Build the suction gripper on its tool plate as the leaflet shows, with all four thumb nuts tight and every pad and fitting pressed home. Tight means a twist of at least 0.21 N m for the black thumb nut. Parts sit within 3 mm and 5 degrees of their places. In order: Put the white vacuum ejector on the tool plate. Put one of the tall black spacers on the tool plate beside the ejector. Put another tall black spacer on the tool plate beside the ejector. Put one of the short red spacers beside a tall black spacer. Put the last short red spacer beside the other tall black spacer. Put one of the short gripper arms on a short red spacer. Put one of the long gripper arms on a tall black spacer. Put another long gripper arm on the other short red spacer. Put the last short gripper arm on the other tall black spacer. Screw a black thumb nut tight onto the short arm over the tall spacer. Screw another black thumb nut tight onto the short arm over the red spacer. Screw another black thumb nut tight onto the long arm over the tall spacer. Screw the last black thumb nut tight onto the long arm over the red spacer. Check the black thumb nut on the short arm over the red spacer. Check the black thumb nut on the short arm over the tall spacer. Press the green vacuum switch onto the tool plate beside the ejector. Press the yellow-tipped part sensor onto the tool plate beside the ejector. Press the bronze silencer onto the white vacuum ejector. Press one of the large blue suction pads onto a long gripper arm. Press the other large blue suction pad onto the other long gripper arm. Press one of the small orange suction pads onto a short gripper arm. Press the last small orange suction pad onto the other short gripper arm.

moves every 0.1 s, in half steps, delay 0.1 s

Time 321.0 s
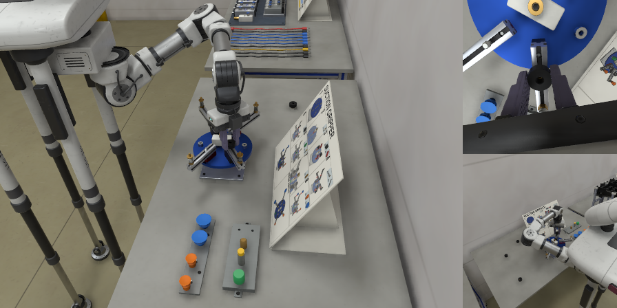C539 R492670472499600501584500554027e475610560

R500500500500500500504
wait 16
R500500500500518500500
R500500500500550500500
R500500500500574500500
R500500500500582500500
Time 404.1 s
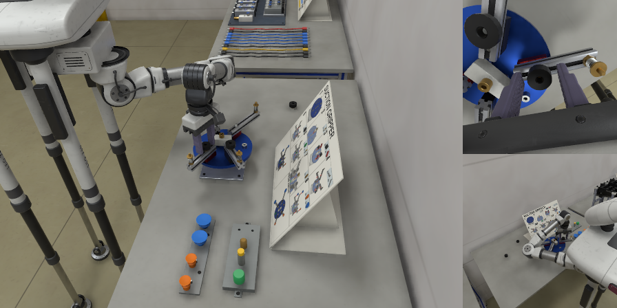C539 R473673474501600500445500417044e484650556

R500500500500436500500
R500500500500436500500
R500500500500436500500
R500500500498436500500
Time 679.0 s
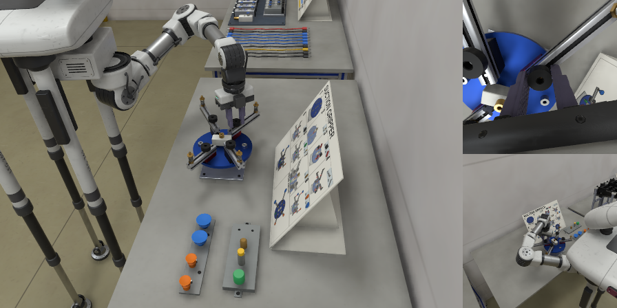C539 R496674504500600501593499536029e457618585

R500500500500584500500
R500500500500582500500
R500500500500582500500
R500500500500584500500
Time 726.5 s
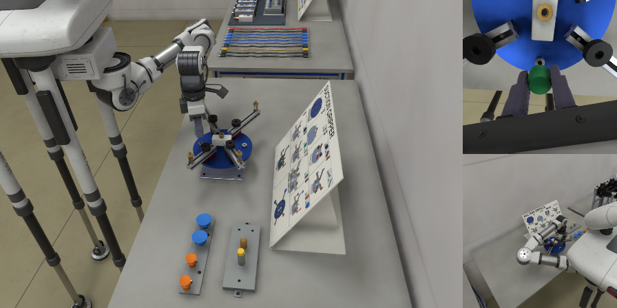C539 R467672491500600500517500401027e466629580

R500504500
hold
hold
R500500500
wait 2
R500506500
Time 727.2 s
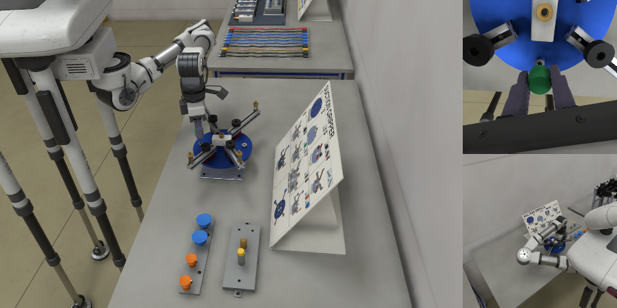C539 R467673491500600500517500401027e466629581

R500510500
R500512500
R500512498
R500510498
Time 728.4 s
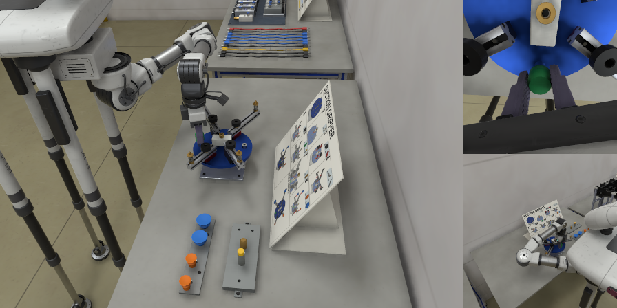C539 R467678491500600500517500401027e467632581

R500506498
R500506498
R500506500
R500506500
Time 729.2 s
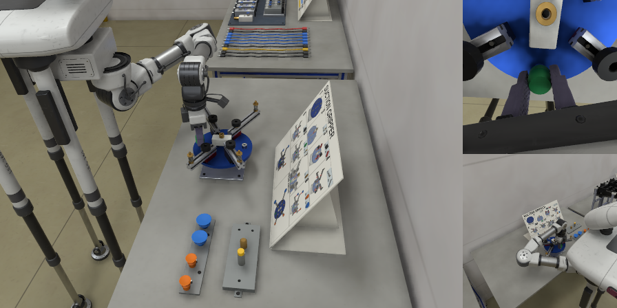C539 R467680491500600500517500401027e467632581

R500506500
R500500500
hold
hold
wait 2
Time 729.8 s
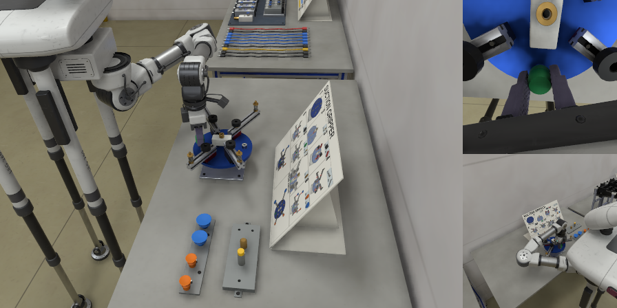C539 R467680491500600500517500401027e467632581

hold
hold
R502502500
R502504500
hold
R502506500
R502508500
hold
R502510500
hold
R502500500
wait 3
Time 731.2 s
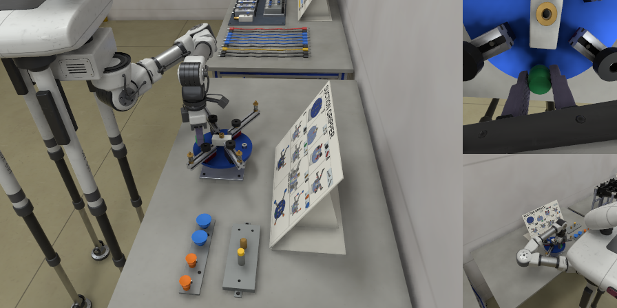C539 R467680491500600500517500401027e467632581

hold
hold
R502500500500500500515
R502500500500500500512
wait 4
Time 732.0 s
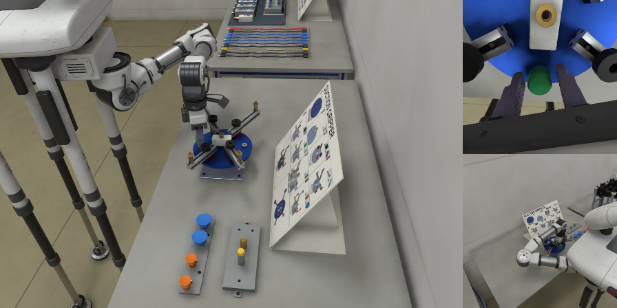C539 R467680491500600500517500401039e467632581

hold
hold
R500478500
R502452500
R504424493
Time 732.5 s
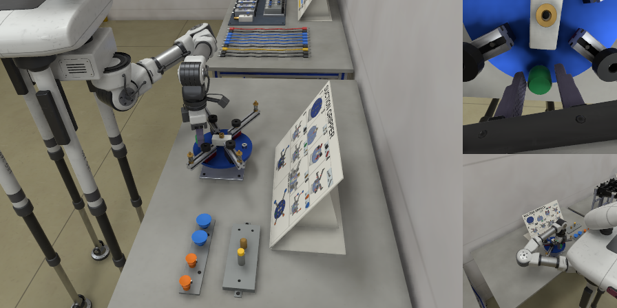C539 R467678491500600500517500401039e467632581

R507412480
R516430449500496500500
R525462419500492500500
R531484401500490500500
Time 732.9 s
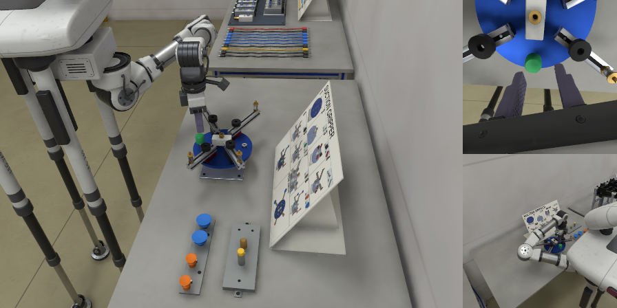C539 R469663487500600500518500402039e469623575

R530494399500490500500
R530496398500490500500
R531496395500490500500
R531500395500490500500
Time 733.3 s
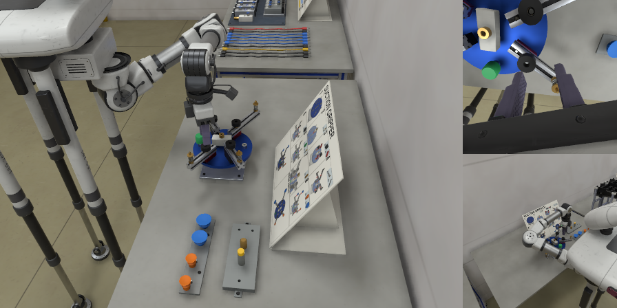C539 R475660466500600501525501403039e478616555

R532504397500490498500
R532506397498490499500
R532508397498490499500
R532514397500490498500
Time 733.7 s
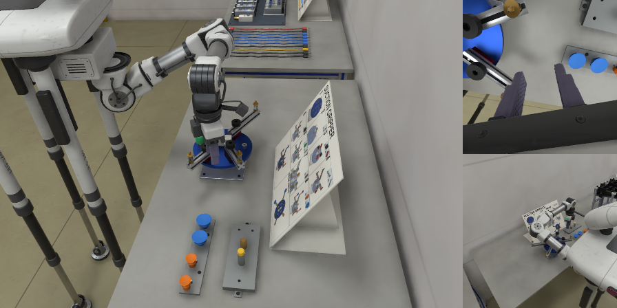C539 R481660445500600501532501405039e484613534

R530518398500490498500
R532524399498490499500
R534530400498488500500
R534538400500488500500
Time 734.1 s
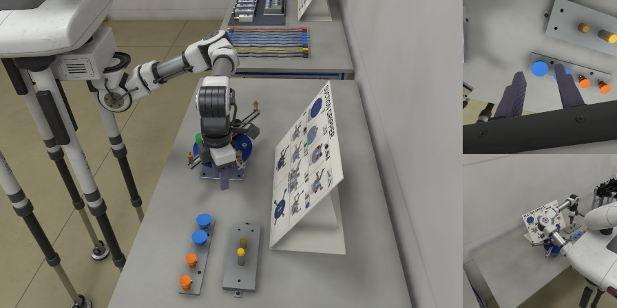C539 R488663424500600500538501408039e485615514

R533542401500488498500
R531546403500490498500
R531552410500490498500
R525572430500492498500
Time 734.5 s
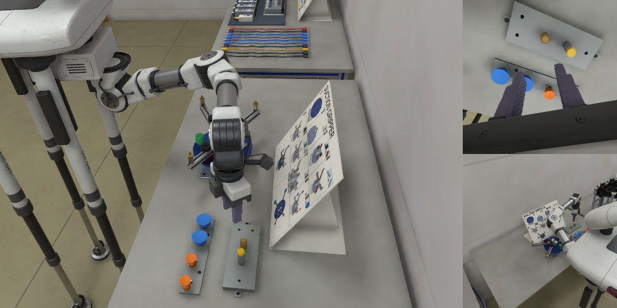C539 R495672401499600501546501411039e482623488

R519590454
R511592479498498499500
R505582495
R500562502
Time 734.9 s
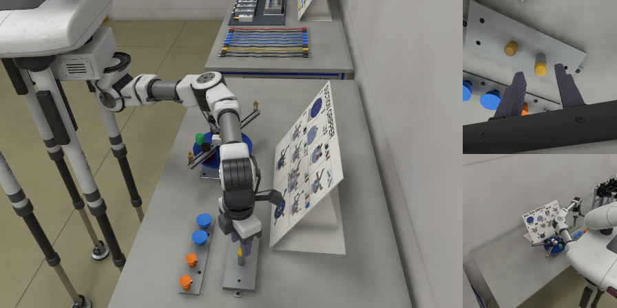C539 R498687393500600501549501413039e481631481

R500544502
R500526500
R500516500
R500512498
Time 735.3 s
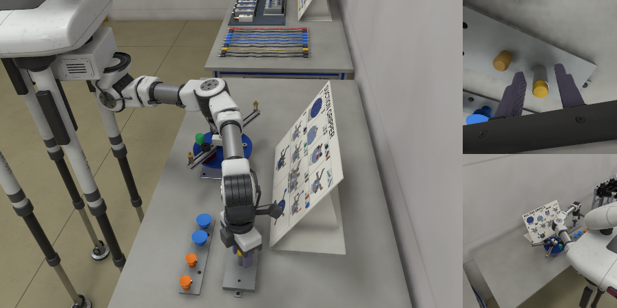C539 R498697393500600500549500413039e482635482

R500508498
R500506498
hold
hold
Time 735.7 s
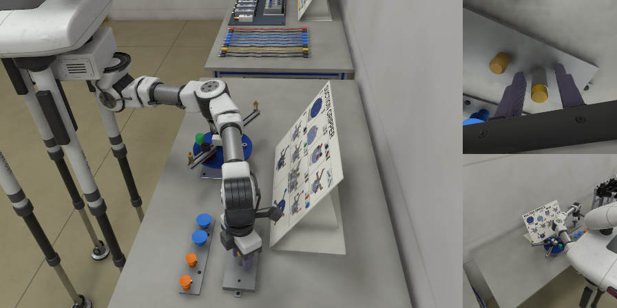C539 R498699393500600500549500413039e482636482

R500500500
hold
hold
R498500500500500500489
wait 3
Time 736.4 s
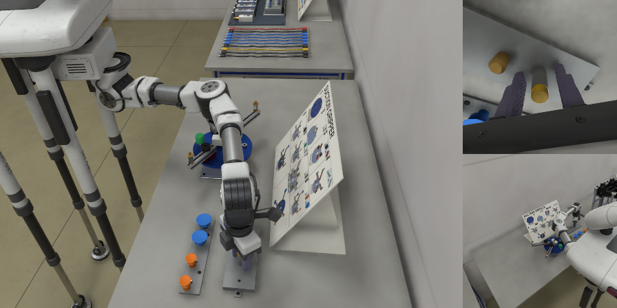C539 R498699393500600500549500413039e482636482

hold
hold
R500500500500500500473
hold
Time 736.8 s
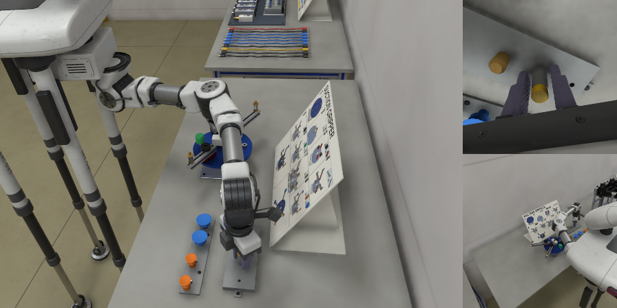C539 R498699393500600500549500413028e482636482

hold
hold
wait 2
R498480500
R498456500
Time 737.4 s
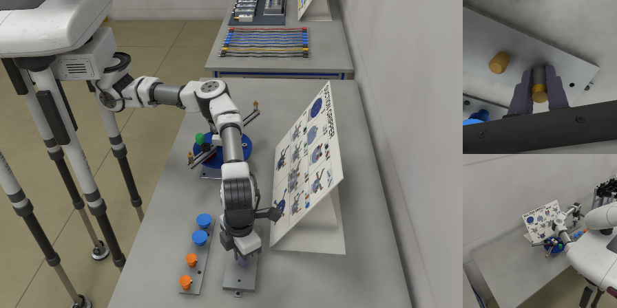C539 R498699393500600500549500413017e482636482

R501426504
R503410512500502500500
R505404530500504500500
R506410548500506500500
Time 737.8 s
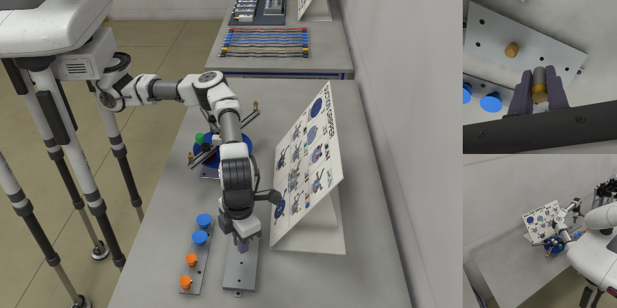C539 R498683395500600500549500413017e481630483

R510420564502508500500
R510426570502510501500
R510432574500512502500
R511436578500512502500
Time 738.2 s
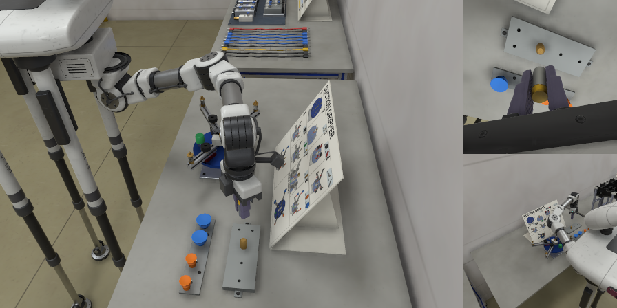C539 R500667408500600500543500410017e483621494

R510446586500510500500
R505456592502510500500e501468586
R502468597502510500500
R500478599500510502500
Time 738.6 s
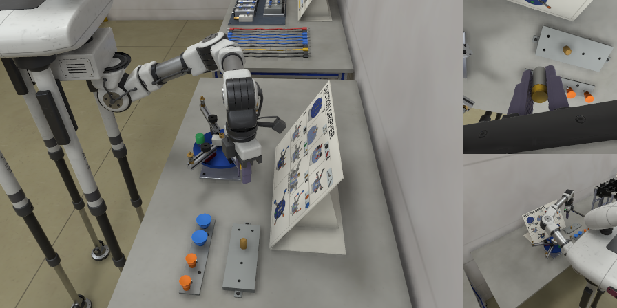C539 R501656426501600500536500407017e484614511

R499490601500510502500
R498498606500510502500
R500500605500510502500
R504500606500510502500
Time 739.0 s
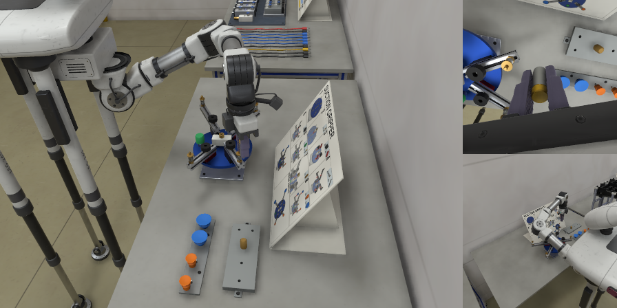C539 R501654450500600500528499404017e483613537

R506502604502508500500
R503504602502508500500
R501504601500510500500
R500506597500510502500
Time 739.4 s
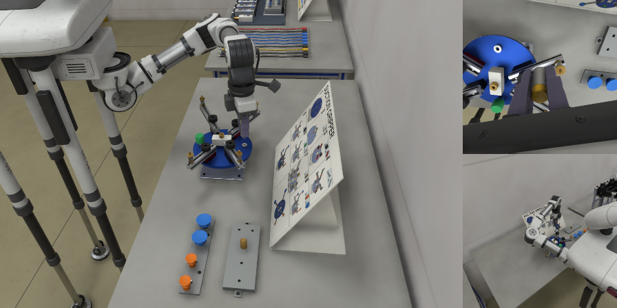C539 R502655471501600500522500402017e478615556

R500522591500508502500
R502542580502506501500
R503560551502504500500
R501564520
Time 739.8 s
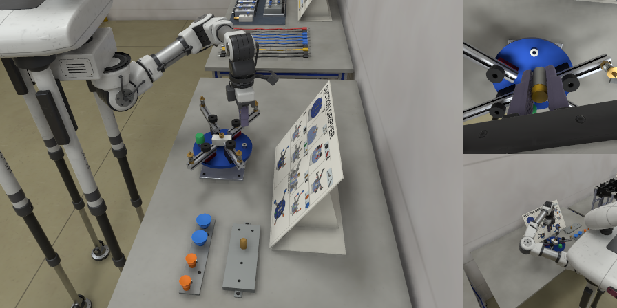C539 R502660486500600500517500401017e473620568

R501554504
R500538502
R500526502
R500516500
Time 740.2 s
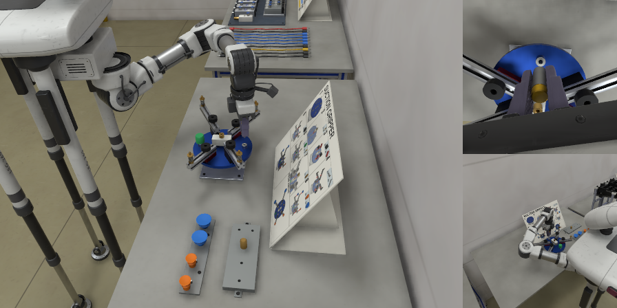C539 R502671487500600501517501401017e473626571

R500512498
R500508498
R500506498
R500504500
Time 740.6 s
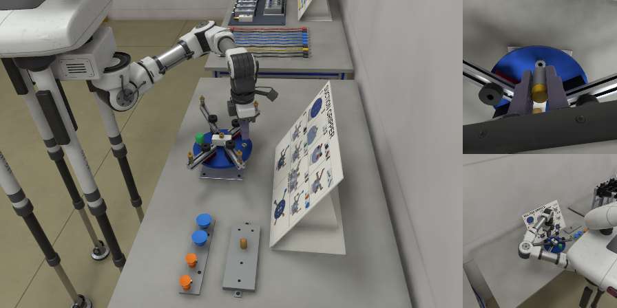C539 R502673487500600500517500401017e473627572

hold
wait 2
R498502500
R496506501
R496508499
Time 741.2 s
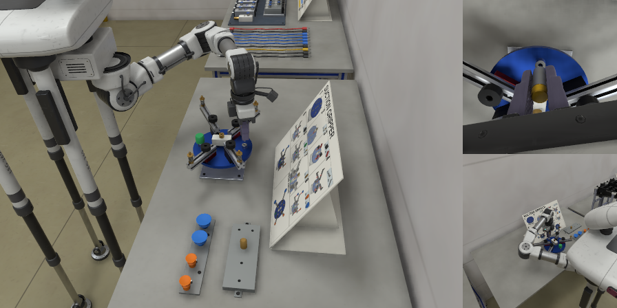C539 R502674487500600500517500401017e473627572

R500508498
R500508498
R500508500
R498506500
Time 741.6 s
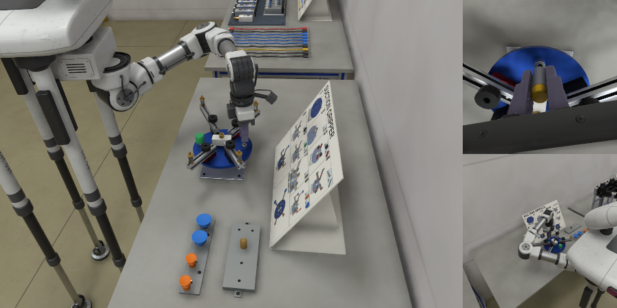C539 R502676487500600501517500401017e473628572

R500504500
R500504500
R500504498
R498504499
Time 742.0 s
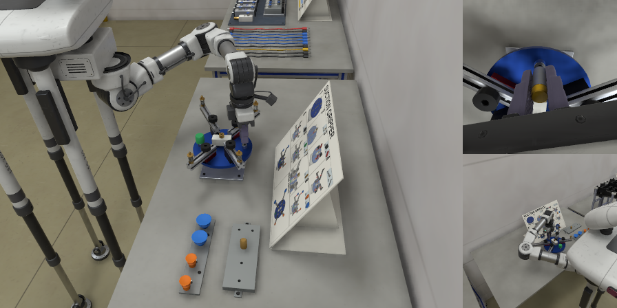C539 R502676487500600500517500401017e473629572

R498504500
R500506500
R500508500
R498508500
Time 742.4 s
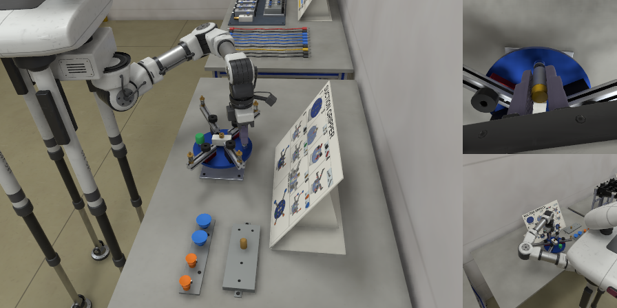C539 R502677487501600500517500401017e473629572

R496508501
R496508501
R498506500
R498506500
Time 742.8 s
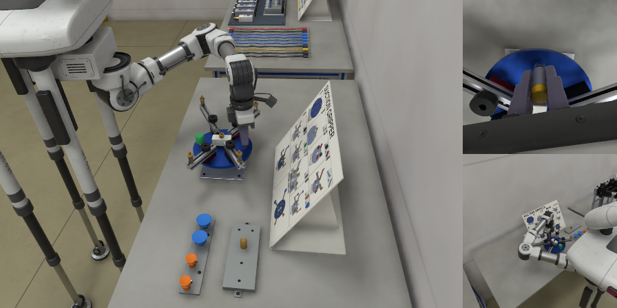C539 R502678487501600500517500401017e473630572

R498506500
R498506500
R498506500
R498506500
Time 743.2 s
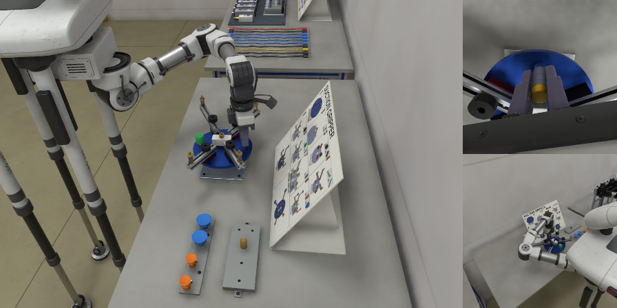C539 R502679487501600500517500401017e473630572

R496508501
R496510501
R500500500
R498500500
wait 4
R496500501500500500517
hold
hold
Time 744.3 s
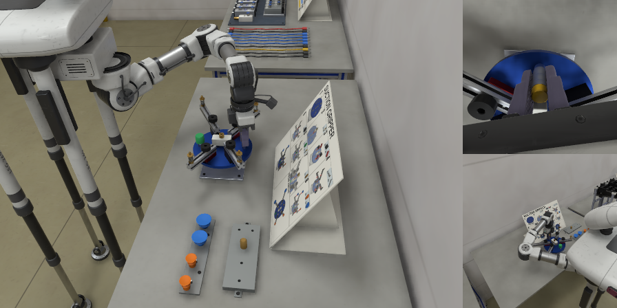C539 R502679487501600500517500401017e473630572

hold
hold
hold
hold
hold
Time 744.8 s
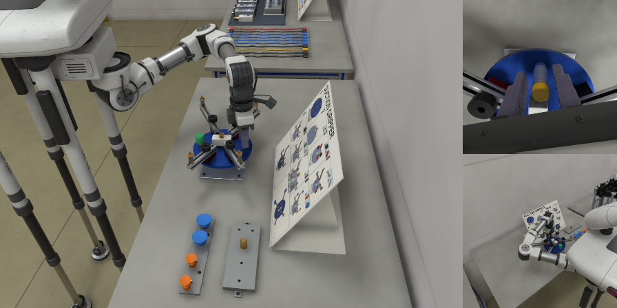C539 R501679487501600500517500401034e473630573

R500480500
R502456500
R504424499
R504408493
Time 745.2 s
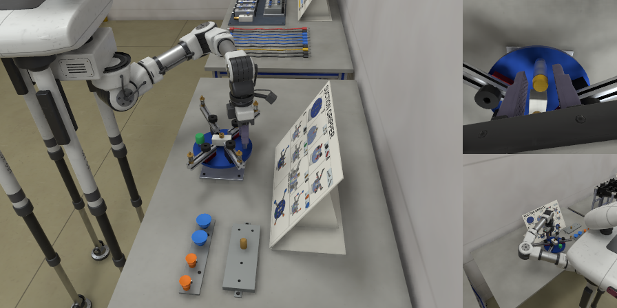C539 R502673487501600500517500401034e473628572

R502418467500498502500
R498440436500496502500
R498470410500496500500
R495490400500494500500
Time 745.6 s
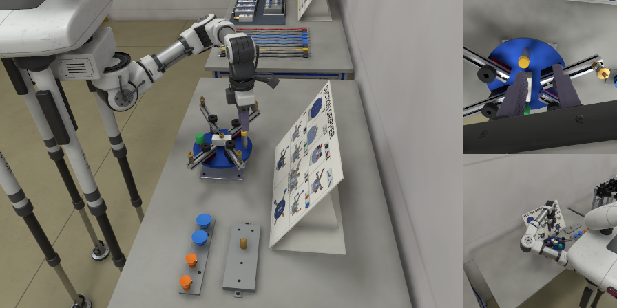C539 R502658476500600500519500402034e477618560

R494502394500494500500
R495504392500494500500
R495502392500494498500
R498500393498494499500
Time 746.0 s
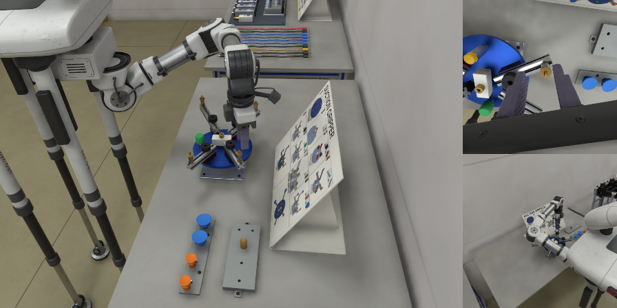C539 R501658454500600501523501403034e483616540

R501504397498494500500
R505514398500494500500
R503524398500494498500
R499530399500494498500
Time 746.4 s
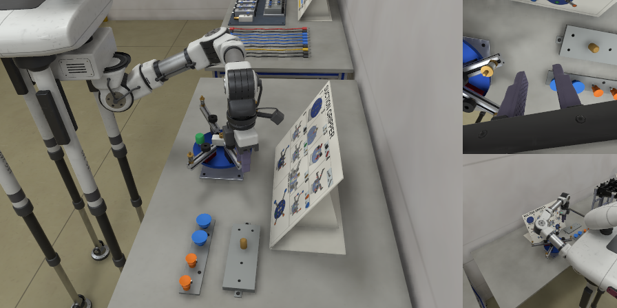C539 R501660432500600501528501404034e486616520

R498538403498494499500
R499548407498494500500
R499562416500494500500
R499574424500494498500
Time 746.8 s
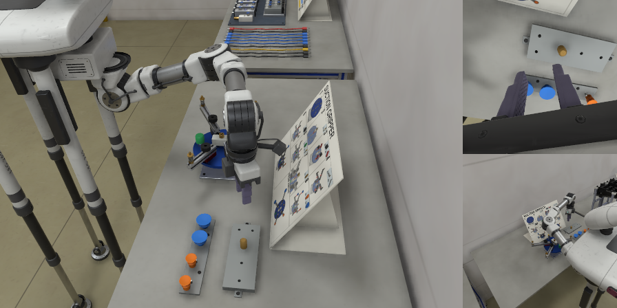C539 R500668415499600501531501405034e486620506

R500588444
R503598464
R503592487
R500578502
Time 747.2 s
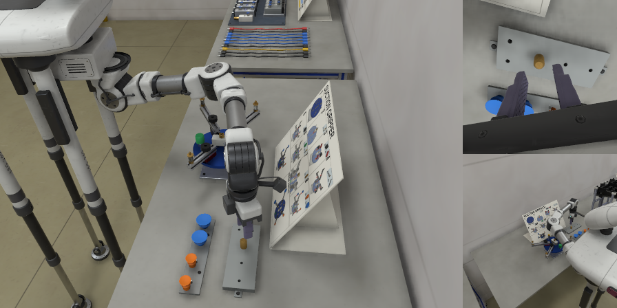C539 R500686405500600501533501406034e485629494

R500554506
R499538504
R499524502
R498518500
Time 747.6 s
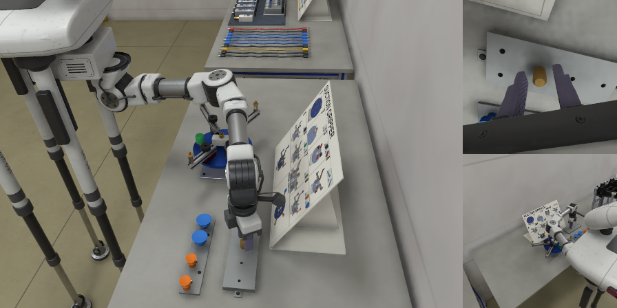C539 R500697405500600500533500406034e487635495

R498512500
R498508499
R500506500
R500504500
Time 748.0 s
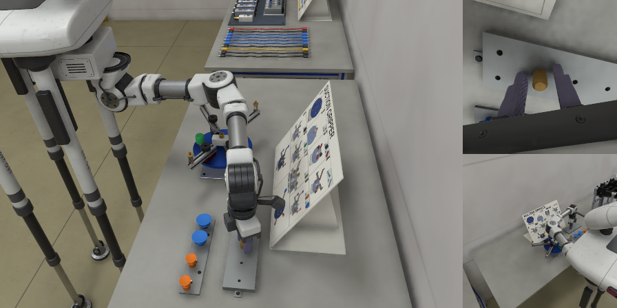C539 R500699405500600500533500406034e487636495

R500502500
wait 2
R498500499500498500492
R496500499500498500466
hold
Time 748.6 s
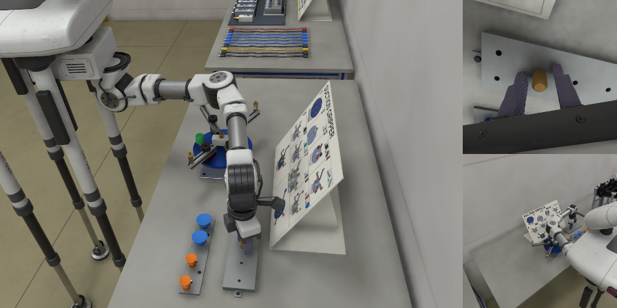C539 R500700405500600500534500406034e487636495

hold
hold
hold
hold
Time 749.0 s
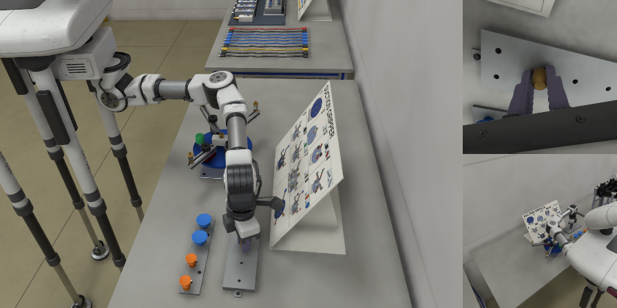C539 R499700405500600500534500406017e487636495

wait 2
R499478502
R499452504
R500422508
R497404513500502500500
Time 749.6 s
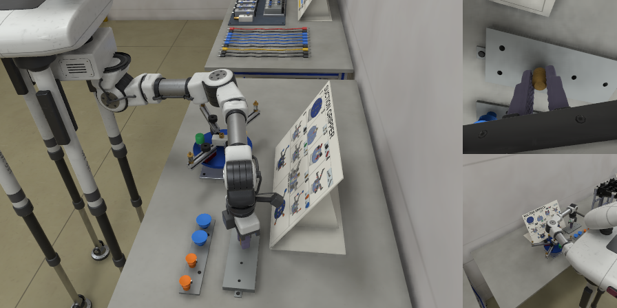C539 R499695406501600500534500406017e487634495

R495398528500504500500
R490402544500506502500
R486410559500508502500
R484416566500508500500
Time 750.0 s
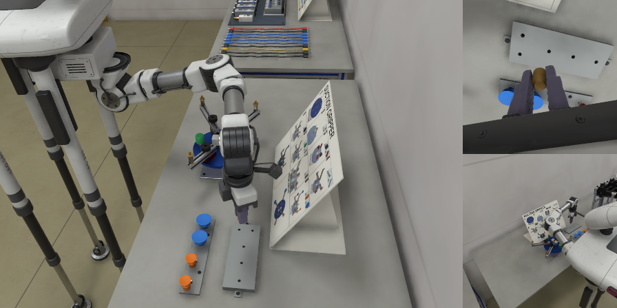C539 R498675411500600500532500405017e486624501

R482426575500506500500
R480434584502506501500
R481448594502506501500
R482462601502506501500
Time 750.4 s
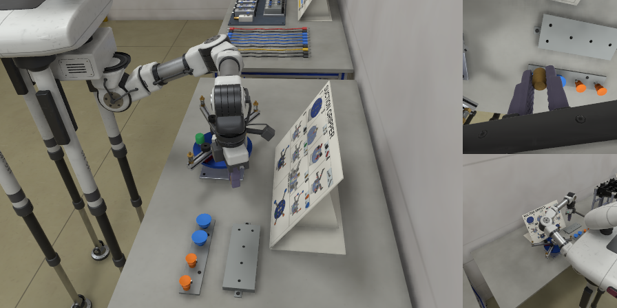C539 R495659426501600500527499404017e485615515

R484478607500506502500
R486490609500506502500e484494607
R486498609
R486500609500504502500
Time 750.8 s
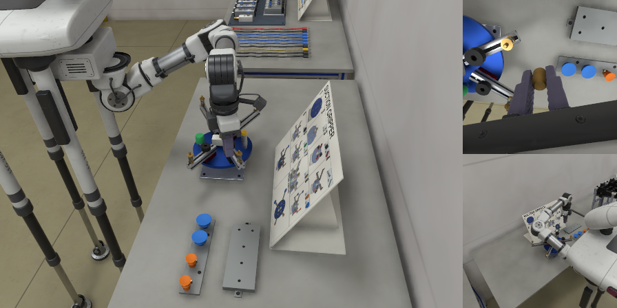C539 R491654450501600500522500403017e482612542

R486504609500506502500
R486506609
R483502610502504500500
R480500606502504500500
